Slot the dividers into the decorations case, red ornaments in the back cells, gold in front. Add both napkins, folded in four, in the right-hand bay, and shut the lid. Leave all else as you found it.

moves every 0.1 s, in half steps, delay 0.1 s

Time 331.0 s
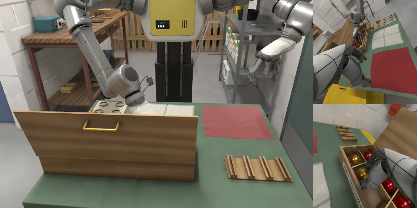C528 R498621413516598508554498416029t513518634i516578635m507549568r488547560e427518480 L592584450500600500594501535068t512491634i526407636m507407635r489456571e666504524

Rt499512498
Rt499512498
R498496504t499512498
Rt499512498
Rt499512498
Rt499512498
Rt499506499i501494499
Rt500500501i500499500
Rt500499500i500501500
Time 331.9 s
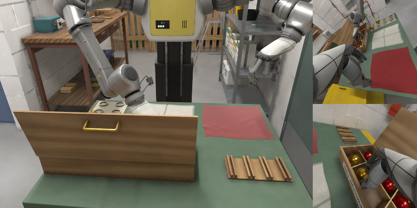C528 R498620413516598508554498416029t513518634i516578635m507549568r488547560e427518480 L592584450500600500594501535068t512491634i526407636m507407635r489456571e666504524

R499498502
Rt500500499i500501500
Rt500499500i500501500
Rt500498500i500503500
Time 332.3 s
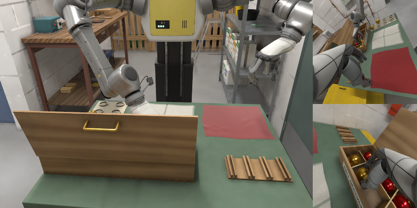C528 R498620413516598508554498416032t513516634i516579635m507549568r488547560e427518480 L592584450500600500594501535068t512491634i526407636m507407635r489456571e666504524

Ri500502500
Rt500501500i500504500m500499505r500498505
Rm500498508r501497507
Rt500502500m500498508r501497507
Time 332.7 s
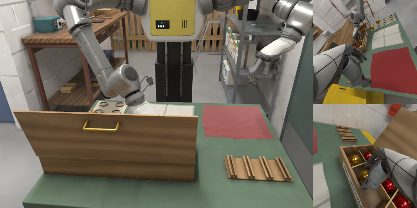C528 R498620413516598508554498416034t513515634i516583635m507548570r489546563e427518480 L592584450500600500594501535068t512491634i526407636m507407635r489456571e666504524

Rm500500506r500499505
Rt500501500m500500505r500500504
Rr500500503
hold
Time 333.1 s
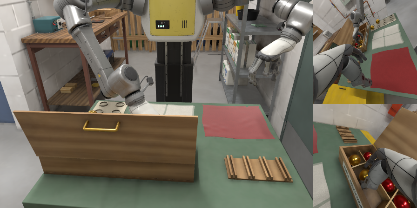C528 R498620413516598508554498416033t513517634i516584635m507547579r489544570e427518480 L592584450500600500594501535068t512491634i526407636m507407635r489456571e666504524

R498486504t500502500i500498500m500500501r500500501
R498466504t500504500i500495500
R496440505t500501500i500499500
R493420510t500501500i500498500
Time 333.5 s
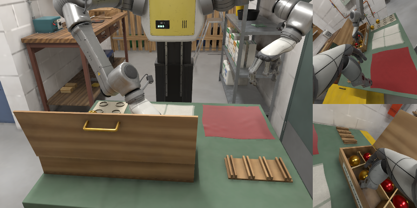C528 R498616413516598508553498415029t513519634i516581635m507547580r489544571e426512481 L592584450500600500594501535068t512491634i526407636m507407635r489456571e666504524

R479424525500498500500
R456448541499498502500i500500499
R435476551498496504500t500499500i500502500
R424492557498496504500i500503500
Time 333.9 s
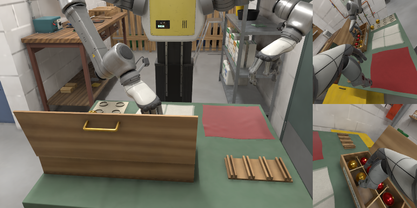C528 R492603419515599507554498416028t513519634i516581635m507547580r489544571e418500486 L592584450499600500594501535068t512491634i526407636m507407635r489456571e666504524

R420500559500496504500t500498500i500503500
R419502558499496506500i500502500
R419502558499496506500t500498500i500502500
R420504559497496505500
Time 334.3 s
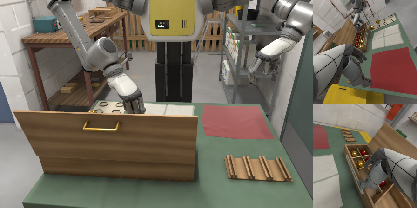C528 R476603431511599505556498417032t513518634i516584635m507547580r489544571e404498496 L592584450499600500594501535068t512491634i526407636m507407635r489456571e666504524

R419504558497496505500t500498500i500502500
R418504560499496506500
R418502560500494504500t500498500i500502500
R419502558498494504500
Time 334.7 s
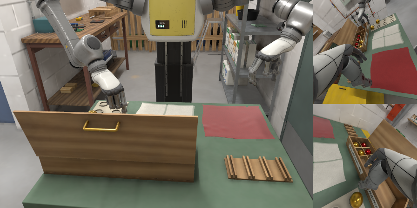C528 R461604441507600504558499419034t513516634i516586635m507547580r489544571e394497506 L592584450499600500594501535068t512491634i526407636m507407635r489456571e666504524

R419502558497496505500t500498500i500502500
R419502558499496506500
R421502557499496506500t500498500i500502500
R421504557497496505500
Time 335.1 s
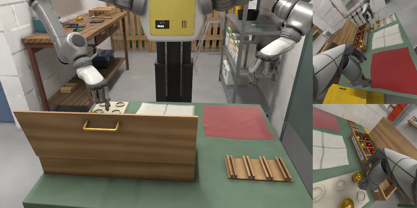C528 R442604455503600502561499421037t513514634i516588635m507547580r489544571e380497525 L592584450500600500594501535068t512491634i526407636m507407635r489456571e666504524

R432516554t500498500
R452536550501498503500i500501500
R473548538501498503500
R491548524
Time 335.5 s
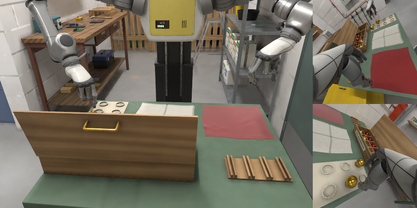C528 R430608464501600500563500422040t512512634i516589635m507547580r489544571e374500535 L592583450500600500594501535068t512491634i526407636m507407635r489456571e666504524

R500534513
hold
hold
R501498503
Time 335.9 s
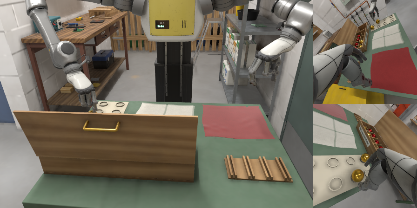C528 R429615467500600501563500422040t512512634i516590635m507547580r489544571e372506536 L592584450500600500594500535068t512491634i526407636m507407635r489456571e666504523

hold
R499504502
R501514503
R501524503
